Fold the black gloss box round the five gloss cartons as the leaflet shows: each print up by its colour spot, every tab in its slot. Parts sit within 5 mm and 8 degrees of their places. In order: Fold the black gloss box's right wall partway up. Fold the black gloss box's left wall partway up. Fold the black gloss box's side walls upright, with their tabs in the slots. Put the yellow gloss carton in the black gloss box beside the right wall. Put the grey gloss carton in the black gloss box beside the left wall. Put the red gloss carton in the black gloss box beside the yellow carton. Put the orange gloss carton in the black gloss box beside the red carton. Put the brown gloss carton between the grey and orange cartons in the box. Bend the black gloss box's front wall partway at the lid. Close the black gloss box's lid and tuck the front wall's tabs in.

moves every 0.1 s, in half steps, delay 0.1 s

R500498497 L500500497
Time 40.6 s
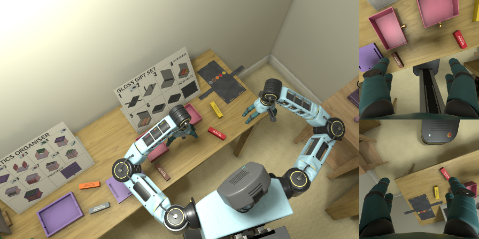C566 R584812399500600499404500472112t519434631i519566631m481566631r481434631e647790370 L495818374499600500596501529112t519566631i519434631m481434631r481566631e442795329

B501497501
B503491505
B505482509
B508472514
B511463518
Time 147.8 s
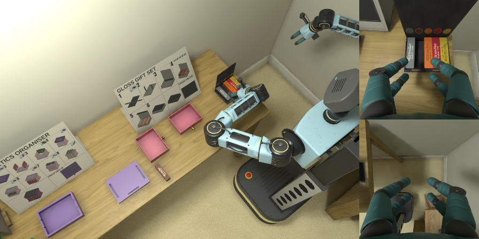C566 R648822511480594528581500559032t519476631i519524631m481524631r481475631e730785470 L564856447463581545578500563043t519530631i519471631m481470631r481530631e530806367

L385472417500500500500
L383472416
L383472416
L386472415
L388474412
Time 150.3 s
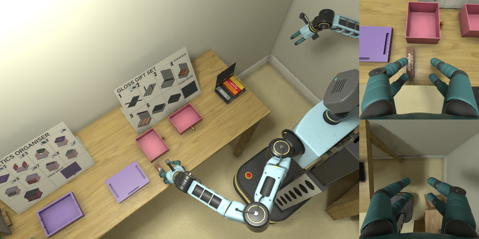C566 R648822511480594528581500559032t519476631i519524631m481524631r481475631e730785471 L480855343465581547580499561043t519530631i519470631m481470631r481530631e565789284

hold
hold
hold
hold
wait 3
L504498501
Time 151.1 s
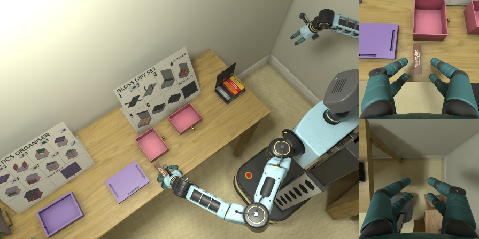C566 R648822511480594528581500559032t519476631i519524631m481524631r481475631e730785471 L479855340465582546579500561043t519530631i519470631m481470631r481530631e565790284

hold
hold
hold
hold
L497520500500496500500
L490542503499492502500
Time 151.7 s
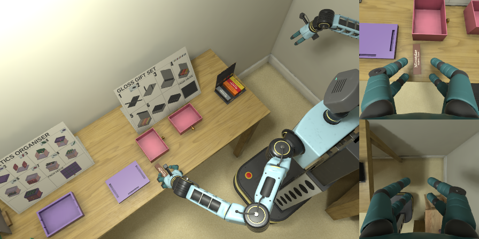C566 R648822511480594528581500559032t519476631i519524631m481524631r481475631e730785471 L479855340465582546579500561043t519530631i519470631m481470631r481530631e565790284

L487560508499490502500
L486566509499492502500
L490556507499494502500
L495540504
L499522502
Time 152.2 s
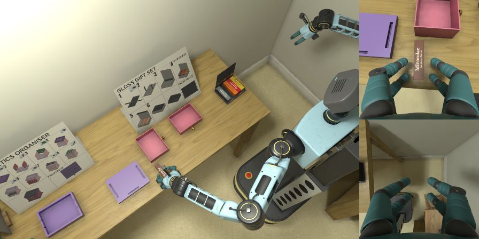C566 R648822511480594528581500559032t519476631i519524631m481524631r481475631e730785471 L476867342462582544576501565043t519530631i519470631m481470631r481530631e559791286

hold
hold
hold
hold
Lt500495500i500505500m500505500r500495500
hold
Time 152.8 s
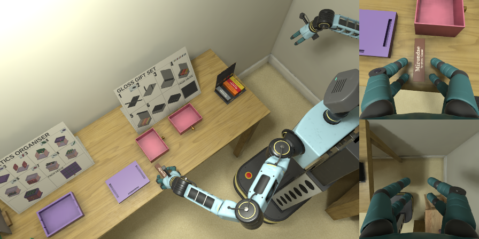C566 R648822511480594528581500559032t519476631i519524631m481524631r481475631e730785471 L476868342462582543576501565042t519529631i519471631m481471631r481529631e559791287

Lt500495500i500505500m500505500r500495500
Lt500495500i500505500m500505500r500495500
Lt500495500i500505500m500505500r500495500
Lt500495500i500505500m500505500r500495500
Lt500495500i500505500m500505500r500495500
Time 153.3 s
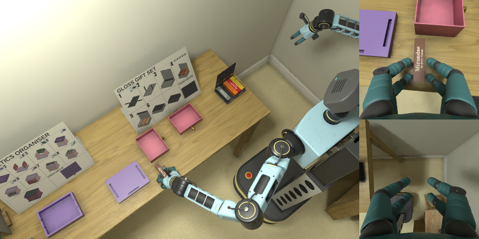C566 R648822511480594528581500559032t519476631i519524631m481524631r481475631e730785471 L476868342462582543576501565025t519520631i519479631m481479631r481521631e559791287

Lt500495500i500505500m500505500r500495500
Lt500495500i500505500m500505500r500495500
Lt500495500i500505500m500500499r500500499
Lt500495500i500505500r500501500
Lt500495500i500505500
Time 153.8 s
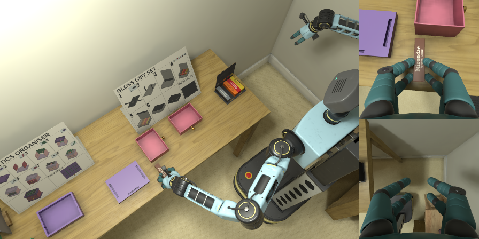C566 R648822511480594528581500559032t519476631i519524631m481524631r481475631e730785471 L476868342462582543576501565010t519513631i519486631m481481631r481519631e559791287

Lt500495500i500505500
Lt500495500i500505500m500499500r500499500
Lt500495500i500505500
Li500505500
Lt499497498i500505498m500505499r500493498
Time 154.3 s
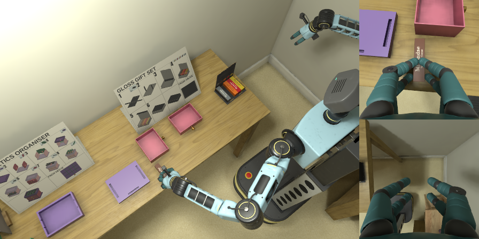C566 R648822511480594528581500559032t519476631i519524631m481524631r481475631e730785471 L476868342462582543576501565000t519506632i519492632m481480631r481519631e559791287

Lt499489494i500517491m500518494r500481493
Lt500482489i500527482m500529486r500470485
Lt500478486i500533476m500535480r500465479
Li500532477r500466480
Lm500534481
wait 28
L501488498
L501472498
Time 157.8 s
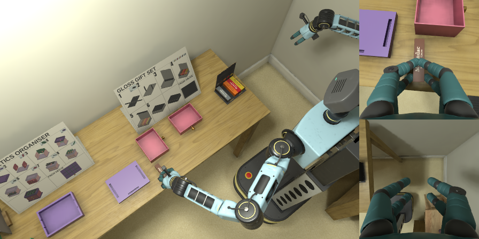C566 R648822511480594528581500559032t519476631i519524631m481524631r481475631e730785471 L476868342462582543576501565000t518504630i519494630m481483630r481516631e559791287

L500444503
L501416508e516488492
L502396521e516488492
L503386542
L505386564
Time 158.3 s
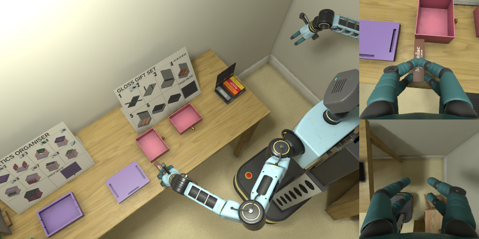C566 R648822511480594528581500559032t519476631i519524631m481524631r481475631e730785471 L476855344462582543576501565000t518504630i519494630m481483630r481516631e562788285

L510394577
L518408583
L529422586
L539438589501502498500e478498513
L551452590e478502513
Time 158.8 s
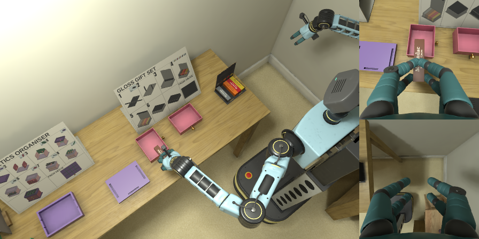C566 R648822511480594528581500559032t519476631i519524631m481524631r481475631e730785471 L479836359462582543576501565000t518504630i519494630m481483630r481516631e558785287

L561468592
L571484592
L581502592
L590516594502502501500
L597526594
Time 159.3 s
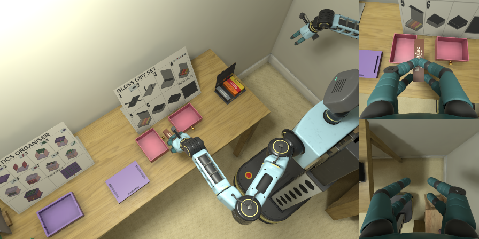C566 R648822511480594528581500559032t519476631i519524631m481524631r481475631e730785471 L492832378462582543576501565000t518504630i519494630m481483630r481516631e554785291

L600530597
L605530597
L606530596
L607532594
L604532595
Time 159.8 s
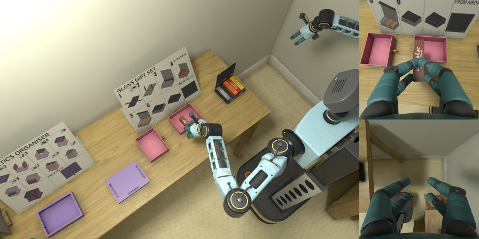C566 R648822511480594528581500559032t519476631i519524631m481524631r481475631e730785471 L512838397462582543576501565000t518504630i519494630m481483630r481516631e543787300

L603532596501502498500
L603532596
L603532596
L603532596e445554638
L601532595e458552648
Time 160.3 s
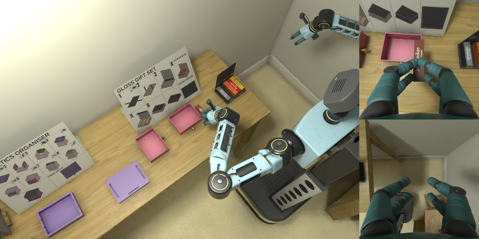C566 R648822511480594528581500558032t519476631i519524631m481524631r481475631e730785471 L532845417463582543577501564000t518504630i519494630m481483630r481516631e530797322

L601532595
L601532595502502501500
L601532595
L601532595
L600530594
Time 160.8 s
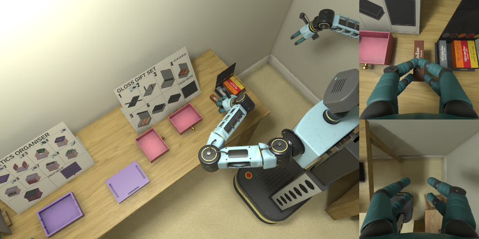C566 R648822511480594528581500558032t519476631i519524631m481524631r481475631e730785471 L552852436463582544577501564000t518504630i519494630m481483630r481516631e527807353

L591526582
L574520565
L551514543
hold
hold
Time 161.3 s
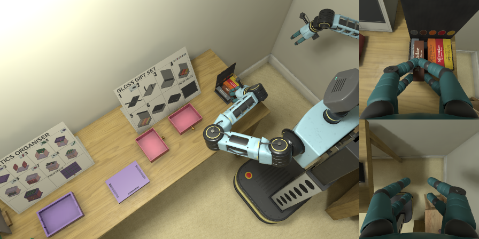C566 R649822511480594528581500559032t519476631i519524631m481524631r481475631e730785471 L567857450463582544577501564000t518504630i519494630m481483630r481516631e534813372

L502500501
hold
hold
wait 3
L498498496
hold
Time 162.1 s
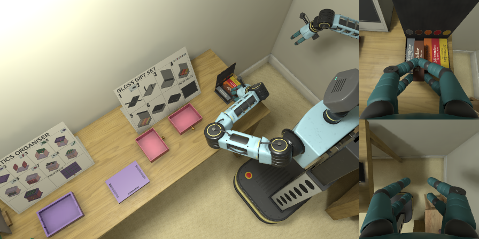C566 R648822511480594528581500559032t519476631i519524631m481524631r481475631e730785471 L568857451463582544577500563000t518504630i519494630m481483630r481516631e534813372

L498500496
hold
hold
L498504499
L499510502
L499520502
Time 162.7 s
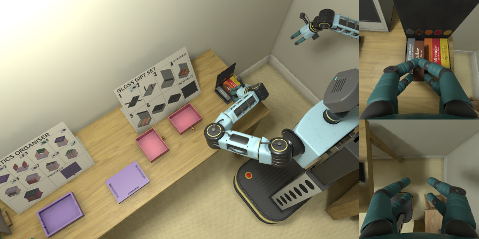C566 R648822511480594528581500559032t519476631i519524631m481524631r481475631e730785471 L567858451463582544577500563000t518504630i519494630m481483630r481516631e534813372

L499526502
L500528500
L498530499
L500530497
L500530497
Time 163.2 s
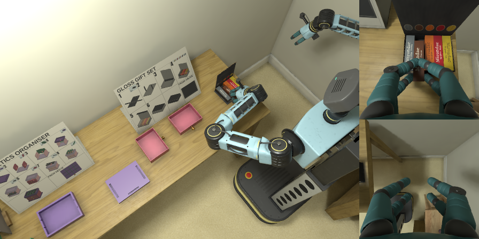C566 R648822511480594528581500559032t519476631i519524631m481524631r481475631e730785471 L567863452463582544577500564000t518504630i519494630m481483630r481516631e535815372

L502526497
L502520497
L500512497
hold
hold
